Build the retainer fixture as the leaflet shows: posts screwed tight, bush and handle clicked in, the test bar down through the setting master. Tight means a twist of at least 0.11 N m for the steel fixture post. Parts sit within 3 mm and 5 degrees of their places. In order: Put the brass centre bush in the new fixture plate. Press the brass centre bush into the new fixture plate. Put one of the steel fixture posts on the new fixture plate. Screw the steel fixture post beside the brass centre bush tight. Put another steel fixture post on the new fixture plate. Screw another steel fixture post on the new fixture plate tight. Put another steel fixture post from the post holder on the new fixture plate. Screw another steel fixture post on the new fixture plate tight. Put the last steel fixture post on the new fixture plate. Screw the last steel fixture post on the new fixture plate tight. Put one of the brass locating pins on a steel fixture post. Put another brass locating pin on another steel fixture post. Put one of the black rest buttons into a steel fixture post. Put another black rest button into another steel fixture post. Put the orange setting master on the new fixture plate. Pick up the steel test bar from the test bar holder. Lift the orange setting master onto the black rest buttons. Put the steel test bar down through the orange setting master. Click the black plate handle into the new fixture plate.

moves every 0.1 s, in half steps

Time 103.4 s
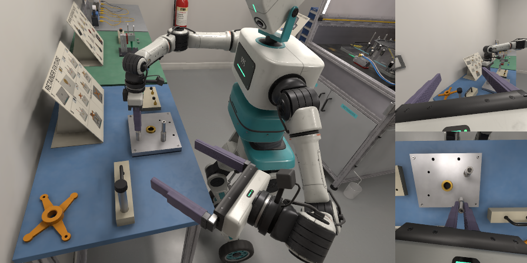C539 R457652434500600500504500400016e487584503 L499588336418507557557498582128e597631337

R503500499500610500500
R503500497500610500500
R503500497500612500500
R503500497500610500500
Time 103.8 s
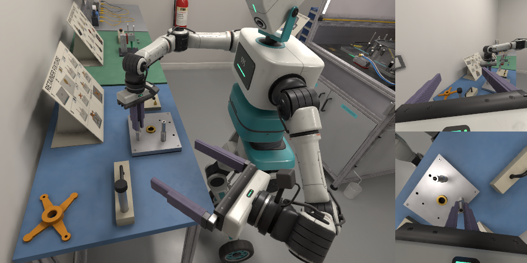C539 R457652434500600500428500431016e487584503 L499588336418507557557498582128e597631337

R503500497500610500500e501510498
R502500496500610500500
R502500496500610500500
R502500496500610500500
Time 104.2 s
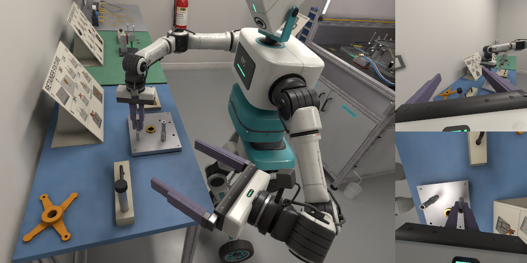C539 R457652434500600500400500507016e487586503 L499588336418507557557498582128e597631337

R502500496500610500500
R502500496500610500500
R502500496500610500500
R501500498500612500500
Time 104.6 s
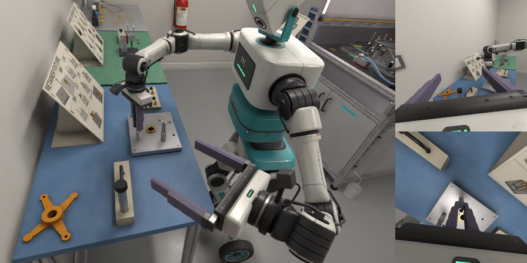C539 R457652434500600500438500578016e487586503 L499588336418507557557498582128e597631337

R501500498500612500500
R501500498500610500500
R501500498500610500500
R501500498500610500500
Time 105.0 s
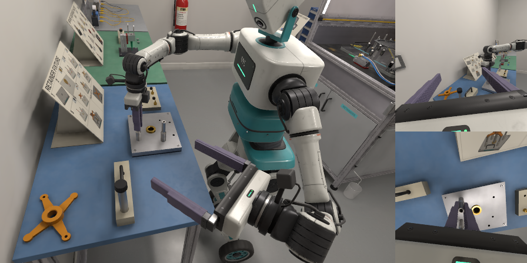C539 R457652434500600500517500599016e487587503 L499588336418507557557498582128e597631337

R501500498500610500500
R501500498500610500500
R501500498500610500500
R501500498500610500500
